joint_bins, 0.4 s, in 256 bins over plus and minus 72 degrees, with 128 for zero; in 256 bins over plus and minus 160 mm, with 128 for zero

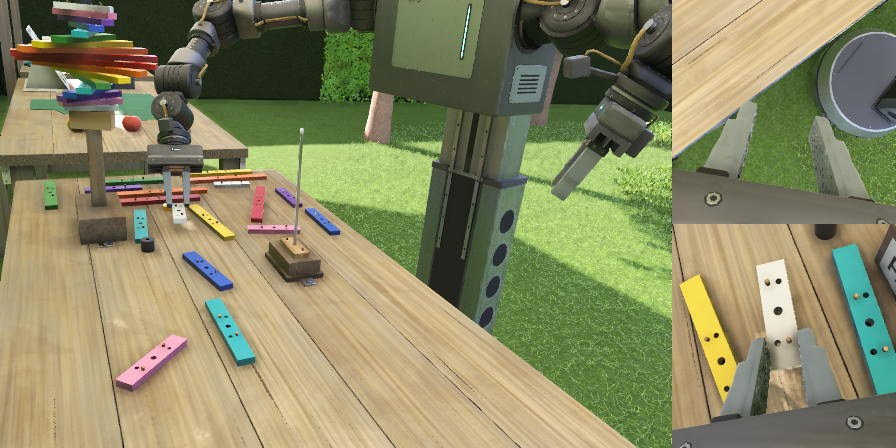R joints 78 49 -114 89 -20 12 -116, 575 -247 49, 25 62 -74, 93 -37 0, 23. L joints 24 103 -27 135 -56 16 -108, 334 424 244, 19 -37 -91, -89 -46 0, 42. Torso joints 775. Base. Camera 1033 739 427, -63 -69 -36, -76 65 9

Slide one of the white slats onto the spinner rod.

149 136 127 155 113 127 135 0 128 128 128 128 128 128 128 97 128 128 128 128
